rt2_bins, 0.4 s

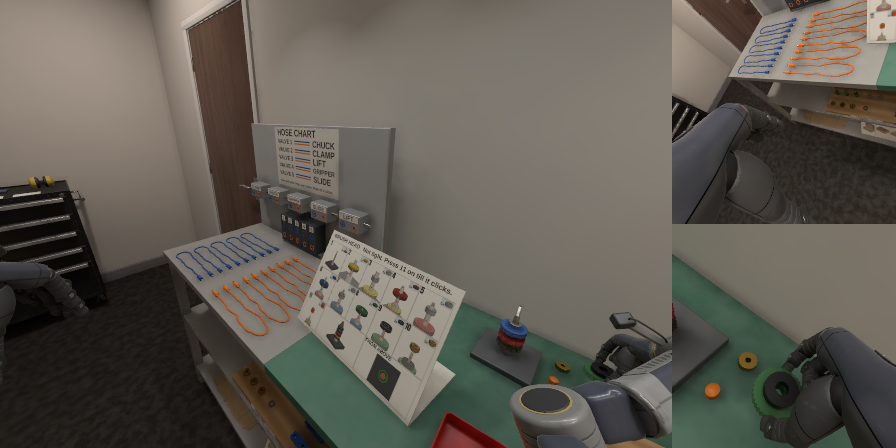R 508 -632 73, 16 21 -97, 79 -61 0, 33, tips 15 14 124, 15 79 125, 7 45 63, -10 42 56, -22 42 51. L 428 340 332, 0 0 -100, -100 0 0, 96, tips 15 12 123, 21 -106 124, 4 -106 125, -13 -107 122, -28 -104 102. Base. Camera 126 -9 595, 93 -9 -37, -9 -100 0

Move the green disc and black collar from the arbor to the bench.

0 124 124 87 128 128 128 207 127 123 129 128 133 129 128 128 128 128 129 128 128 128 128 128 128 128 128 128 128 0 128 128 128 128 128 128 128 128 128 128 128 128 128 128 128 128 128 128
